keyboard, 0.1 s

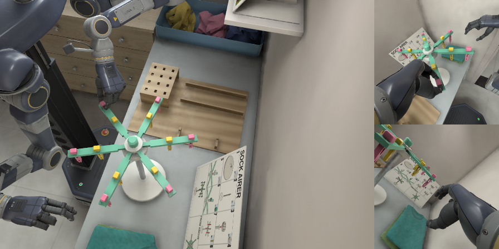R -332 838 188, 56 81 -17, 82 -57 0, 70, tips 15 4 125, 24 89 126, 6 89 125, -10 40 66, -21 39 60. L -250 776 539, -30 93 -23, -64 -2 77, 7, tips 15 -31 125, 15 -62 125, 7 -45 65, -10 -42 58, -21 -41 52. Base. Camera 1893, 3 86 51, 100 -3 0

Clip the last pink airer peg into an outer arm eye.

L> f1 s1 x7
